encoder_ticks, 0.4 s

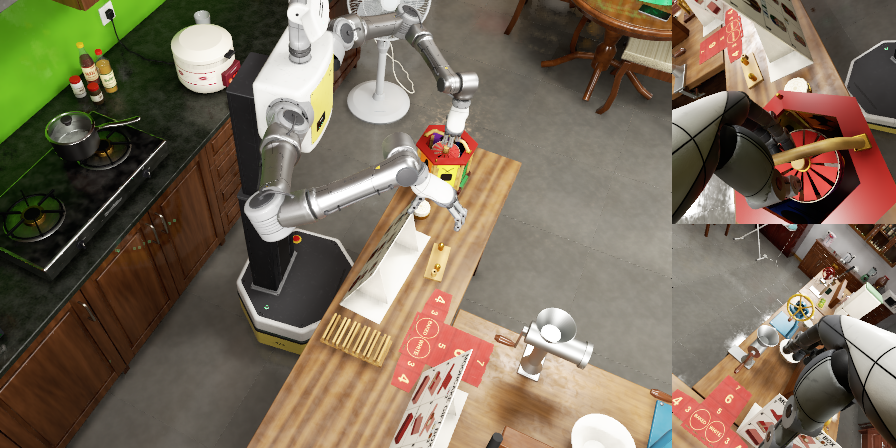R joints 70 96 -41 101 -88 79 -153, 559 -400 643, 0 0 -100, 100 0 0, 104, tips 9 -10 133, 25 112 135, 6 113 135, -11 113 131. L joints 34 66 -48 116 80 -69 -37, 515 316 219, -3 29 -96, -7 95 29, 28, tips 15 -28 134, 26 -72 135, 6 -73 134, -11 -43 68. Torso joints 931. Base. Camera 603 -1410 1898, -17 57 -80, 95 30 1
2849,3135,1577,3194,1044,2951,306,104,9,-10,133,25,112,135,6,113,135,-11,113,131,2435,2799,1497,3365,2962,1265,1631,28,15,-28,134,26,-72,135,6,-73,134,-11,-43,68,931,0,0,2048

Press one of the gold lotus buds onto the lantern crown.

2849,3135,1577,3194,1044,2951,306,104,9,-10,133,25,112,135,7,113,135,-11,113,131,2436,2801,1499,3367,2965,1264,1632,37,14,-24,134,26,-77,135,6,-77,135,-11,-44,71,931,0,0,2048
